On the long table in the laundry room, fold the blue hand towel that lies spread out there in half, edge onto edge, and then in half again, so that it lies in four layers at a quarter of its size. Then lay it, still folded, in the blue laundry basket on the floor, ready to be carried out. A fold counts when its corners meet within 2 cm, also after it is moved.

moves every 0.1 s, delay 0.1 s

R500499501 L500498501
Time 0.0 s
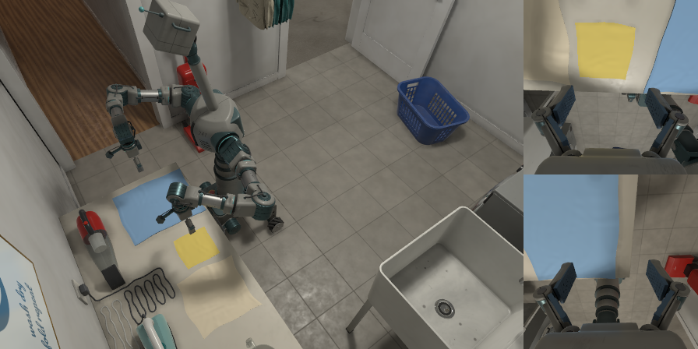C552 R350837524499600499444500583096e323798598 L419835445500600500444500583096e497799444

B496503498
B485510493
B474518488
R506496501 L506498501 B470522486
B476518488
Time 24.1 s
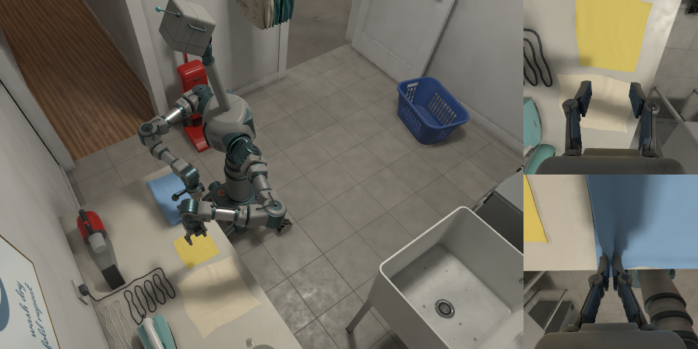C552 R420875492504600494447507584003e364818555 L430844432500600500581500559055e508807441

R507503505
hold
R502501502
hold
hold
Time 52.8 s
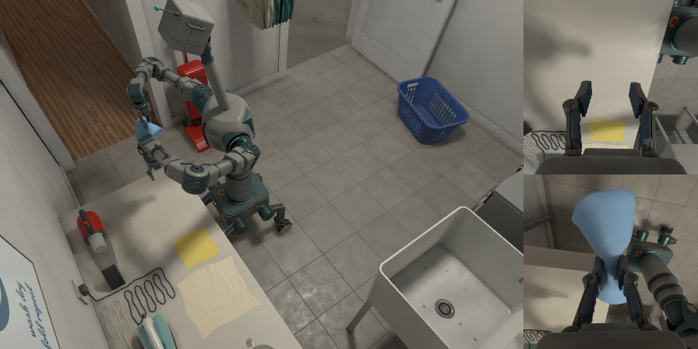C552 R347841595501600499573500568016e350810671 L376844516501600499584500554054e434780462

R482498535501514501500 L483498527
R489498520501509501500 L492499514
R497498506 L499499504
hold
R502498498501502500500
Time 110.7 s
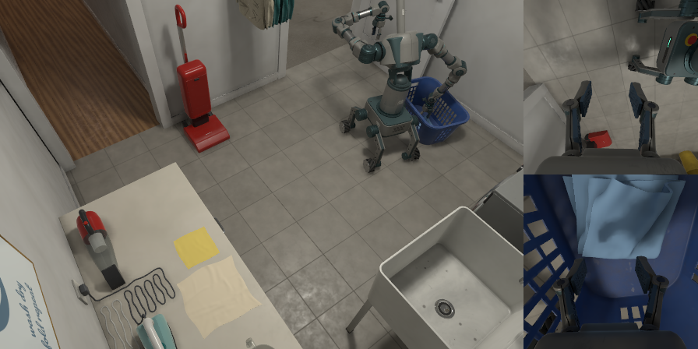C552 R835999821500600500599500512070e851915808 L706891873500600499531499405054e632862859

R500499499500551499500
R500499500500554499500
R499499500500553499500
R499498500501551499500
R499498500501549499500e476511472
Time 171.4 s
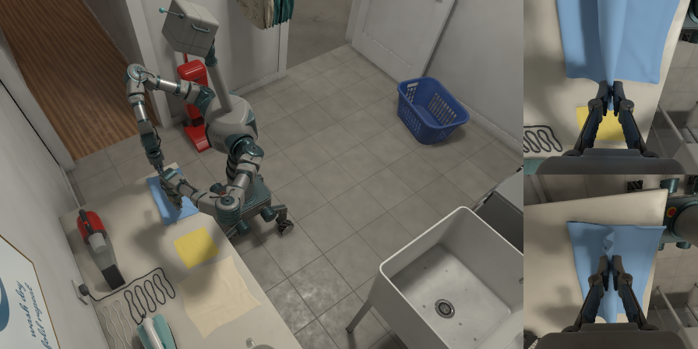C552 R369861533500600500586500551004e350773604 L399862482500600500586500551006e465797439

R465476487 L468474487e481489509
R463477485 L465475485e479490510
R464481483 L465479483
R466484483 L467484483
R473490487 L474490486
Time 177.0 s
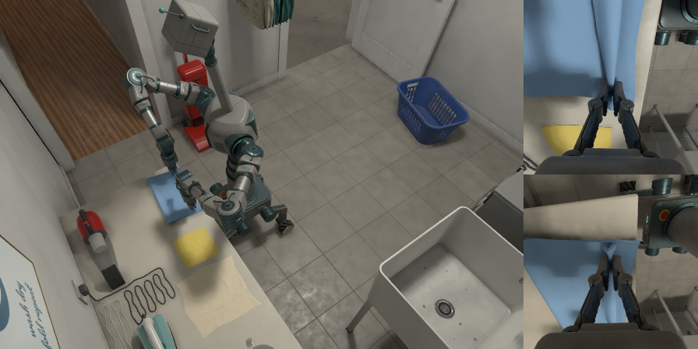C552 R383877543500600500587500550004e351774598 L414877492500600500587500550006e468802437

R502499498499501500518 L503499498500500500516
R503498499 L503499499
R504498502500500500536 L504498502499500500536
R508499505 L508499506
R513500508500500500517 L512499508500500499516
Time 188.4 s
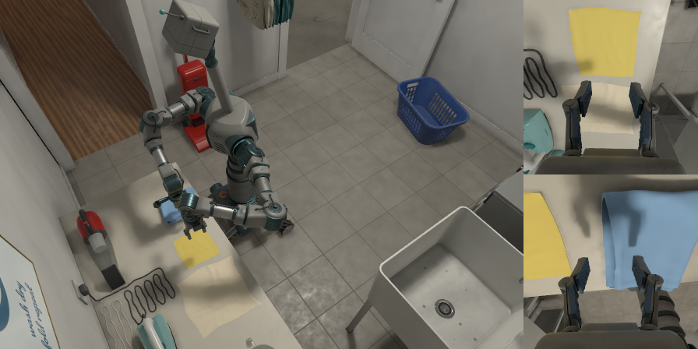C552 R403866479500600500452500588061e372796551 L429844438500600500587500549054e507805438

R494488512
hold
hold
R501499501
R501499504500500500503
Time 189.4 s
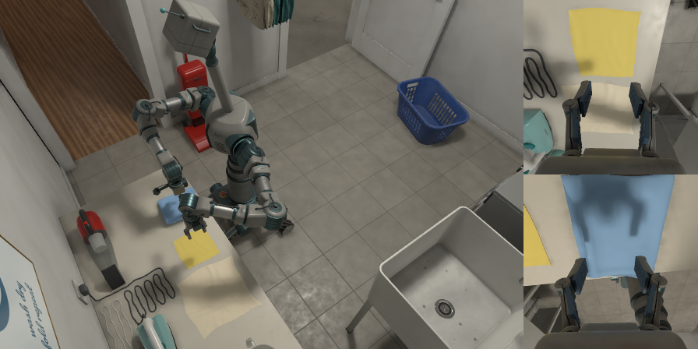C552 R401864494500600499452501588067e364789561 L429844438500600500587500549054e508804438

R501501529
R501500518
R501499507501500500503
hold
hold
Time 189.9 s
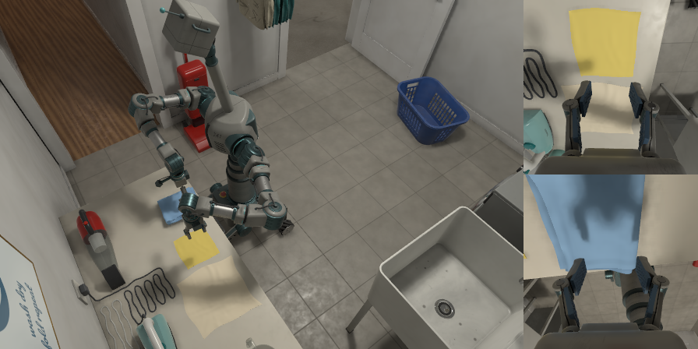C552 R402865504500600500452500588070e359786568 L429844438500600500587500549054e508804438

hold
hold
R504503487499500500491
R507507473499500500483
R509509465
R509510465500500500488
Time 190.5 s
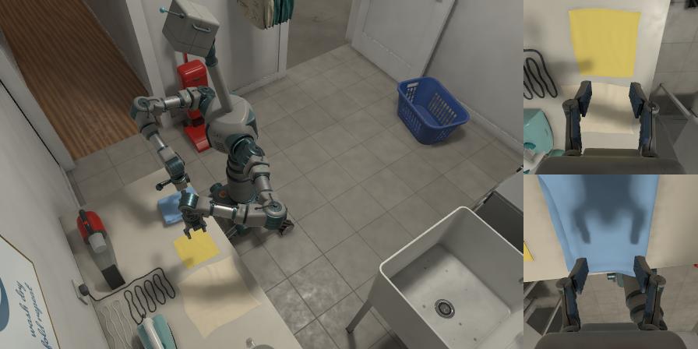C552 R403866498500600500452500588058e362789563 L429844439500600500587500549054e508804438

R509515468e521517474
R507519474
R504520486
R501517496
R500510501
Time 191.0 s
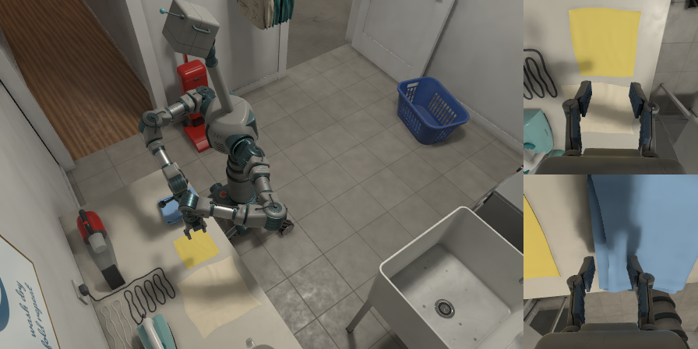C552 R407875483500600501452499588046e371798551 L429844438500600500587500549054e507805438

R500503502499501500496
R499499503
R498498505499500500486
R498498505
R498499505499500500490
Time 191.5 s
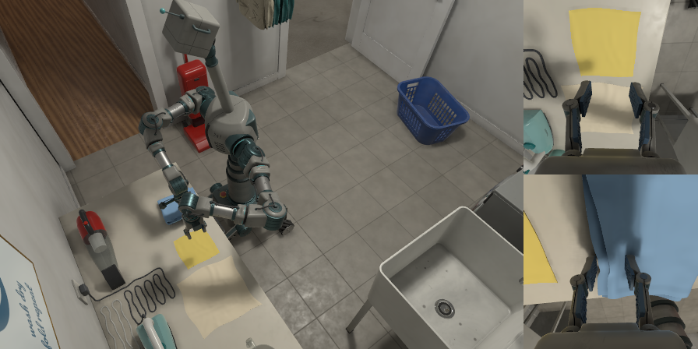C552 R406878484500600500452500588035e371799551 L429844438500600500587500549054e507804438

R498499506500500500490
R498499506500500500490
R498499506500500500490
R498499506500500500492
R498499505500500500494
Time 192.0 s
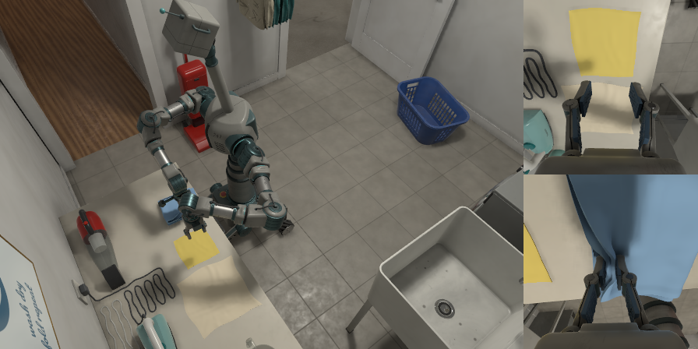C552 R405878486500600500452500588012e369798553 L429844438500600500587500549054e507804438

R498499505
hold
R499499503
hold
hold
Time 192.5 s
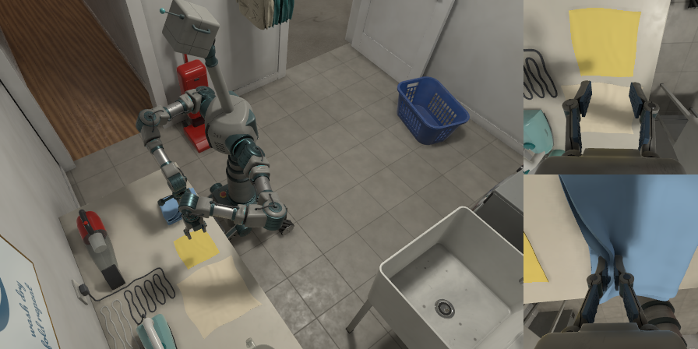C552 R404878487500600500452500588007e368797554 L429844438500600500587500549054e507805438

R498488508500499500500
R495477514500498500500
R491470520500498500500
R489470524500498500500
R488474525500498500500
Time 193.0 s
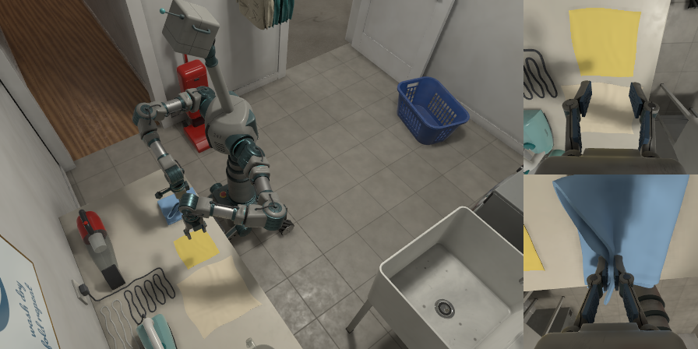C552 R402868493500600499450500587007e364792559 L429844438500600500587500549054e507805438

R490480521501498500500
R499491506e501496501
R508503490e510504486
R512512482500499500500e513511479
R512516482
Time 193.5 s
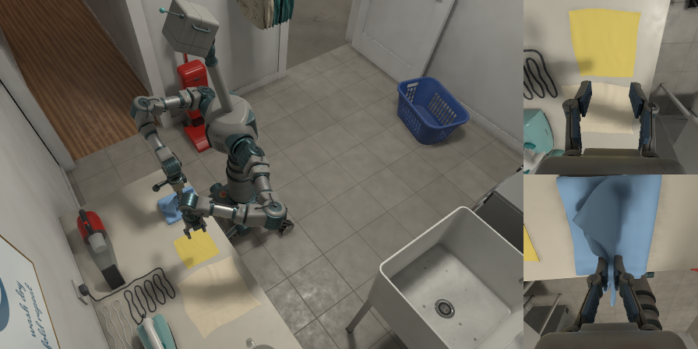C552 R401864496500600500448500586007e362788565 L429844439500600500587500549054e508804438

R511519485
R510521487
R508519489
R507516491
R505508495
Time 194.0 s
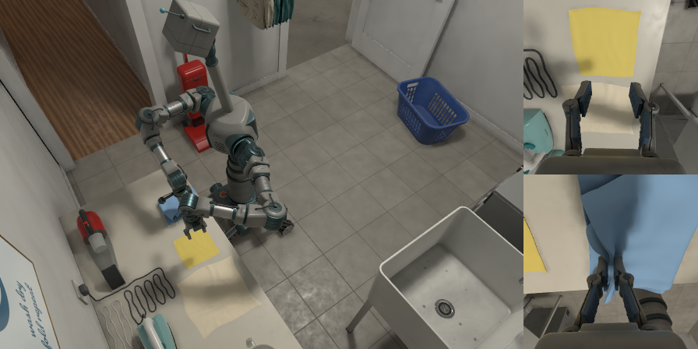C552 R406875488500600500448500585007e367795555 L429844438500600500587500549054e508804438

hold
R500498501
hold
R500499501500500500515
R502498498
R504498495500500500535
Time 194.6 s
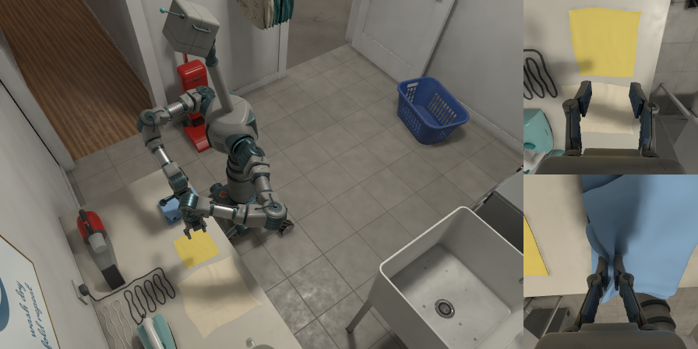C552 R406876487500600500448500585010e369797554 L429844438500600500587500549054e508804438

R506498492
R508498490500500500520
R509498488
R510497486
R510494485
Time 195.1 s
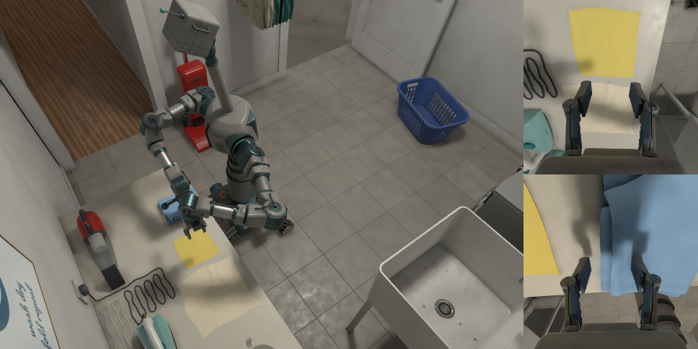C552 R410876482500600501448500585058e373799550 L429844438500600500587500549054e508804438

R509489487499500500504
R506480496
R503473507
R500472519
R499477527e488479516
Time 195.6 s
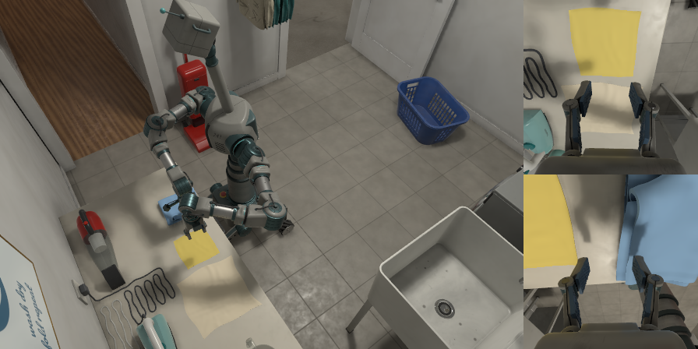C552 R413869477500600500448500586062e377797547 L429844438500600500587500549054e507804438

R499486520e493487510
hold
hold
hold
R493509499500502500488
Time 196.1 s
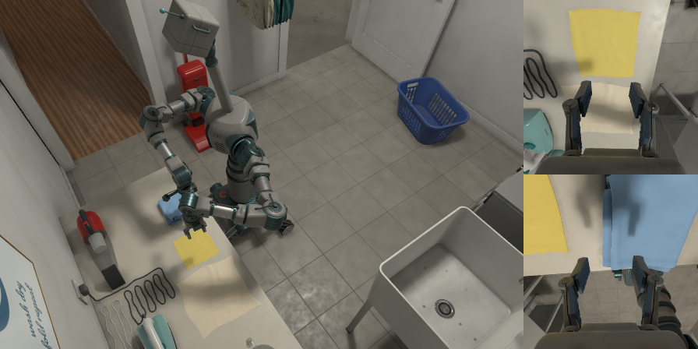C552 R413863484500600500448500585062e373790552 L429844438500600500587500549054e507804438

R486520498500503500482
R486527497
R490528498500501500500
R496523500
R499516501
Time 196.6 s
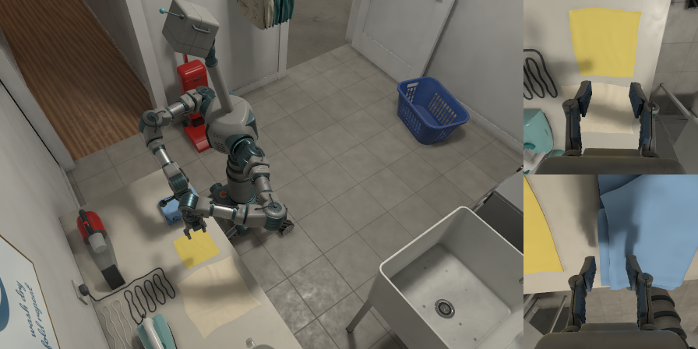C552 R408874483501600500451500587044e372797551 L429844438500600500587500549054e507804438

R500507502
R500502502500500500496
R499499503
R499499505500500500487
R498499505
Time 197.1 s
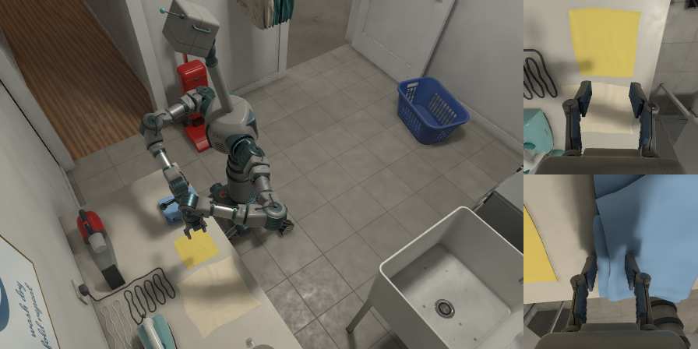C552 R407878483500600501451500587040e371800551 L429844438500600500587501549054e507804438

R498499505499500500490
R498499505500500500490
R498499505500500500490
R498499505500500500490
R498499506499500500493
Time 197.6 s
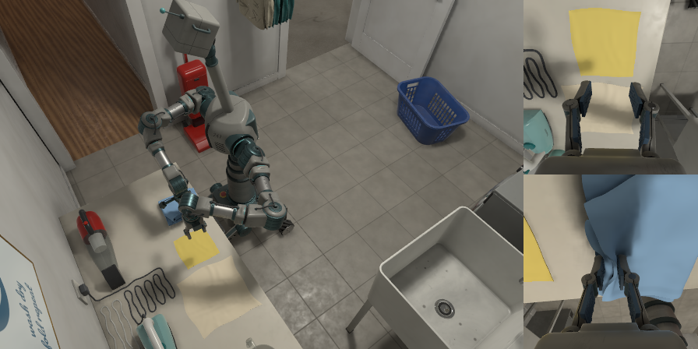C552 R406878485500600501451499587014e370799552 L429844438500600500587500549054e507804438

R498500506500500500494
R498500506500500500495
R498500504500500500495
R499500503500500500495
hold
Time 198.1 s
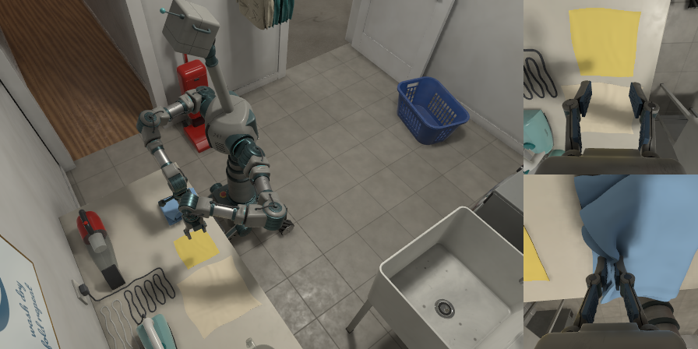C552 R405878486500600500451500587009e368798554 L429844438500600500587500549054e507804438

hold
R500500502501500501513
R501500499
R502500496501500501524
R503500494
R504500494500500500521
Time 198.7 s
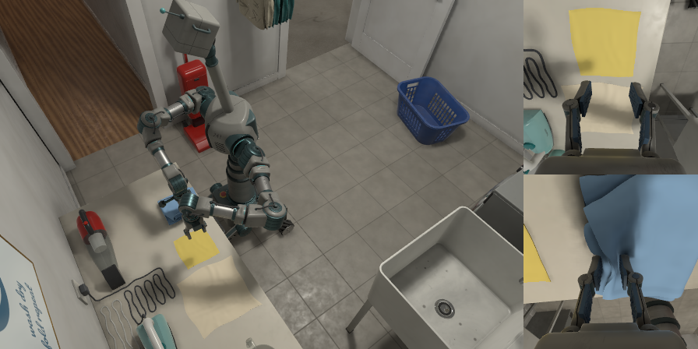C552 R406878485499600501451499587031e369799552 L429844438500600500587500549054e507804438

R505500494
R505500495
R503500497
hold
hold
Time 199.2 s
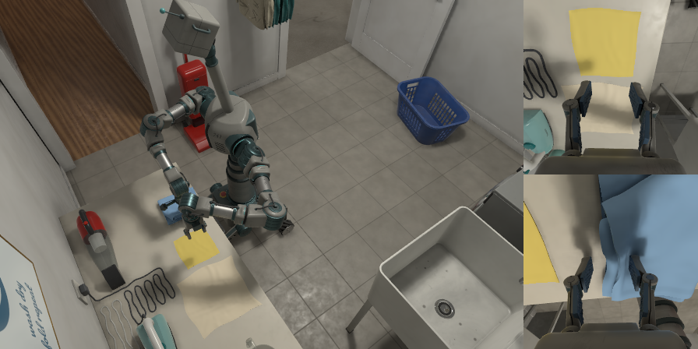C552 R408878482499600501451499587052e372800550 L429844438500600500587500549054e507804438

hold
R498489500499500499500
R494481499498500499494
R486483497
R481493497
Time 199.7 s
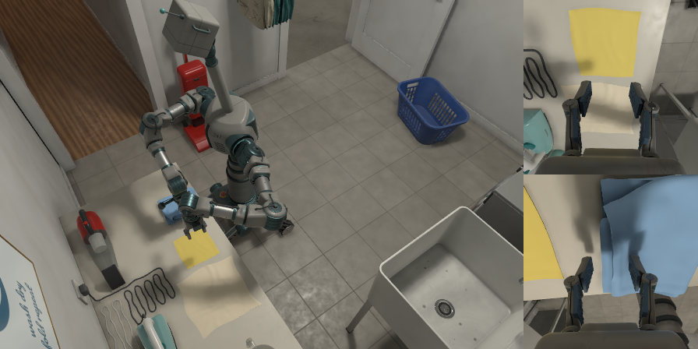C552 R406874481500600500451500587049e371799551 L429844438500600500587500549054e507804438

R484506498
R491515500e501510496
R497511501
hold
hold
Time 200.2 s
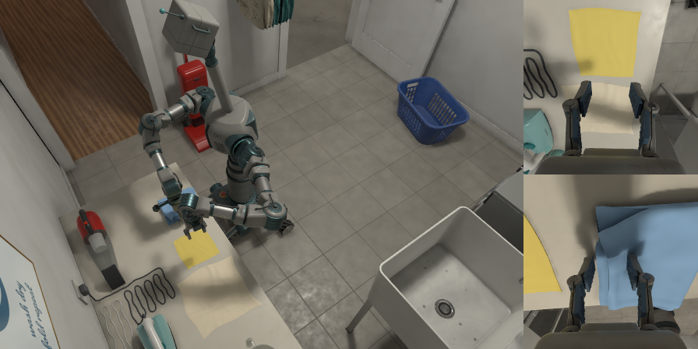C552 R400878480500600500451500587046e370801552 L429844438500600500587500549054e507804438

R500499501
hold
R501501501
R501501502
R500501502
R500500502500500500494
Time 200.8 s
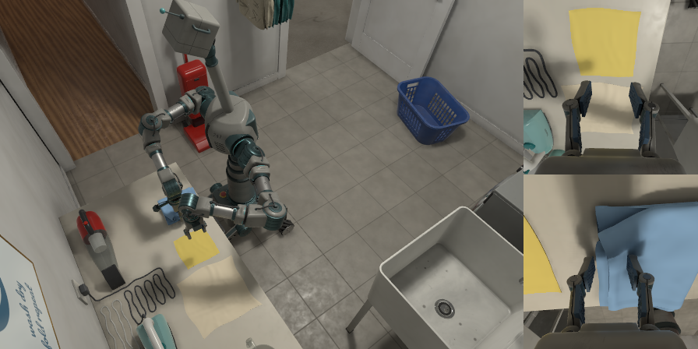C552 R400878480500600500451500587046e370801551 L429844438500600500587500549054e507804438

R499499502
R499498503500500500490
R499498504
R499498505499500500490
R498498506
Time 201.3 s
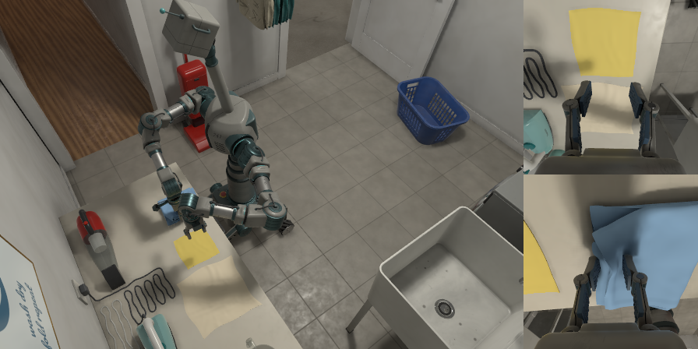C552 R399878481500600500451500587031e370800552 L429844438500600500587500549054e507804438

R498497506500500500490
R498498505
R498498505500500500492
R497498506
R498498506499500500497
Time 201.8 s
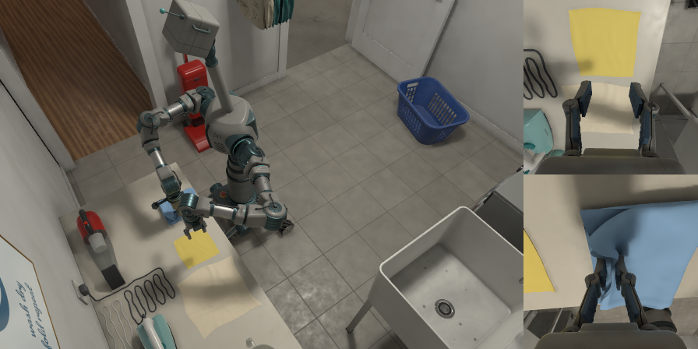C552 R398877483500600500451500587010e368799554 L429844438500600500587500549054e507804438

R499499504
R500499503500500500497
R500499502
R500499502500500500495
hold
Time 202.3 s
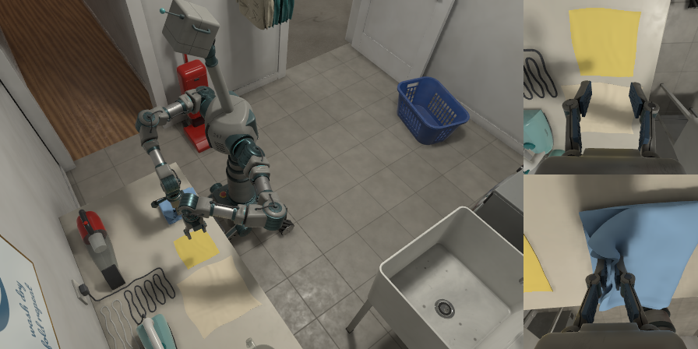C552 R398877484500600500451500587008e366799555 L429844438500600500587500549054e507804438

hold
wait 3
R499491504
R497482506
R496478508
R497479508501499500500
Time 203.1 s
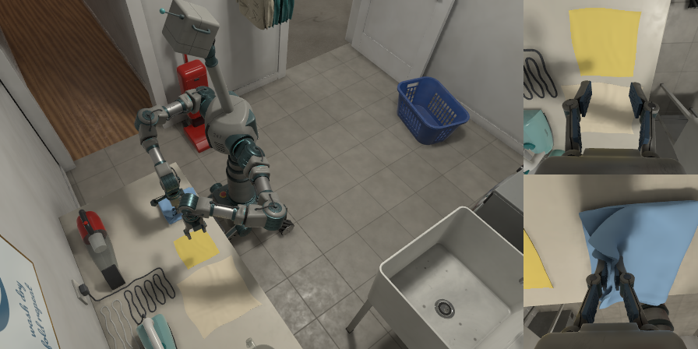C552 R397874485500600499451501587008e365797556 L429844438500600500587500549054e507804438

R499486505
hold
R500499501
hold
hold
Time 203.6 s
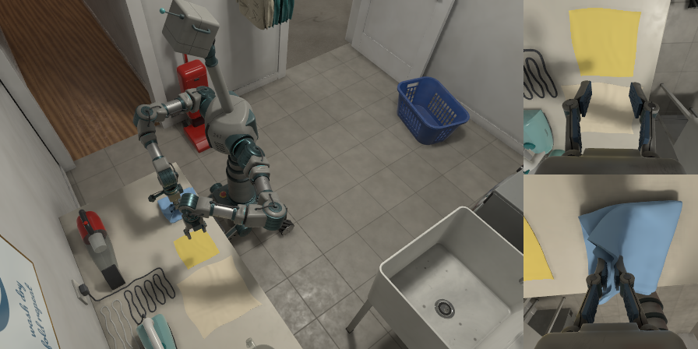C552 R396868487500600500450500587008e365794558 L429844438500600500587500549054e507804438

R495498511
R490498520
R487499524500501499500
R487503524e487497517
R489509521e489500514
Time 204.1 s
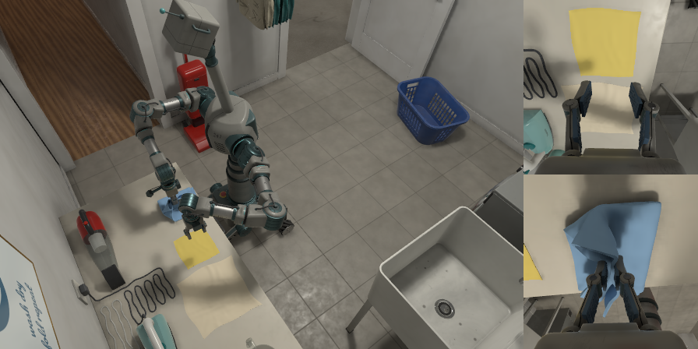C552 R392869494501600500451500587008e360793564 L429844438500600500587500549054e508804438

R492511516
R496508509
R499502504
hold
hold
hold
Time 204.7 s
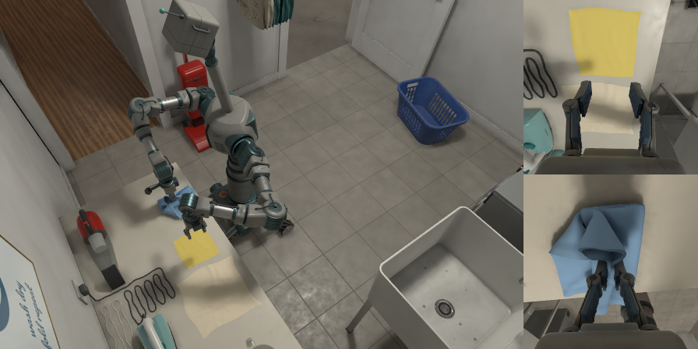C552 R389873500501600500451500587008e356793569 L429844438500600500587501549054e508805438

R499499503499500501516
R497499506499500501538
R496497508
R496495509500500500527
R497489507
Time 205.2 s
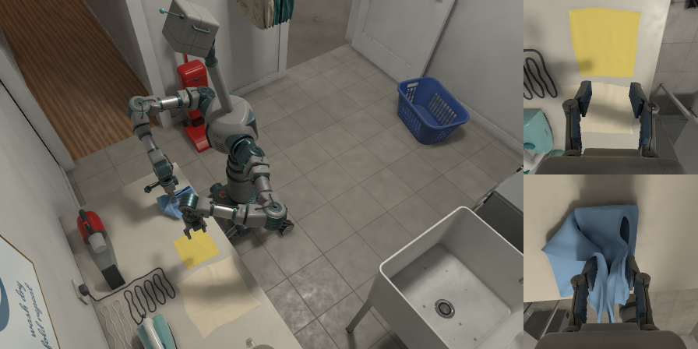C552 R387872502500600499451500587048e355792570 L429844438500600500587500549054e508805438

R498483505
R501475504
R503470506
R510471512
R517477518500500500496
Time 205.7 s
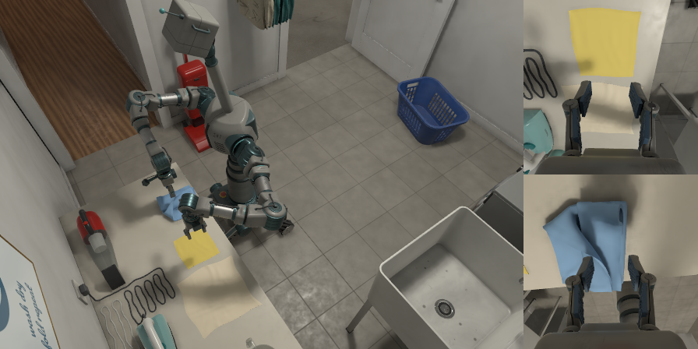C552 R388861504500600499451501587049e354787575 L429844438500600500587500549054e508805438

R520486521e503487506
R519494520e503490504
R513499513
hold
R500499502
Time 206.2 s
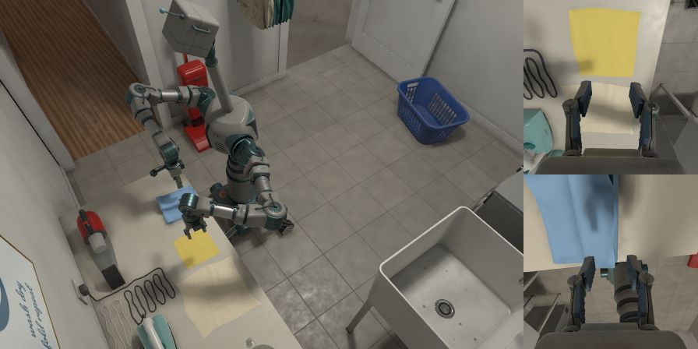C552 R396857513499600499451501587045e355781579 L429844438500600500587500549054e508805438

hold
hold
hold
R507508503501499500497
R513518504501498500500
R515524505500497500500
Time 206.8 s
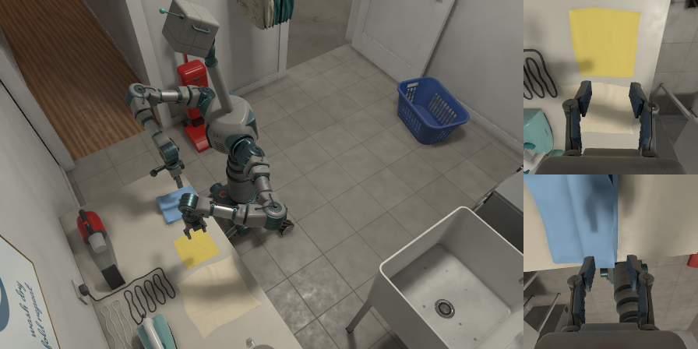C552 R397858513500600500451500587045e355781578 L429844438500600500587500549054e508805438

R513524505500498500500
R510523504
R505520503
R502511502
hold
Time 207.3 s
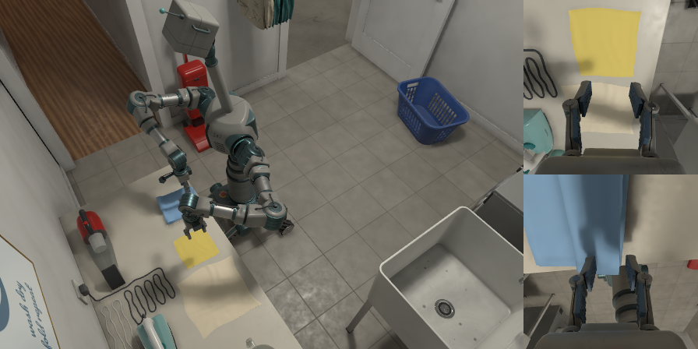C552 R402871514500600501448499586042e356787572 L429844438500600500587500549054e508805438

hold
hold
R500499501
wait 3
R500500501499500500500
R500501501499500500491
